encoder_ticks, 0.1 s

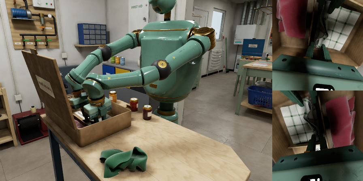R joints 80 2 -101 34 131 -86 -35, 561 -51 46, -15 20 -97, 99 0 -15, 13. L joints 67 -4 -54 33 88 -110 -24, 557 55 48, -16 -8 -98, -99 0 16, 24. Torso joints 388. Base. Camera 927 683 438, -65 -70 -30, -73 68 1
2953,2066,902,2437,3536,1068,1650,13,2811,2005,1437,2428,3054,794,1773,24,388,0,0,2048

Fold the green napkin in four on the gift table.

2976,2114,875,2548,3483,1155,1674,13,2781,2054,1426,2556,3028,810,1819,24,389,0,0,2048
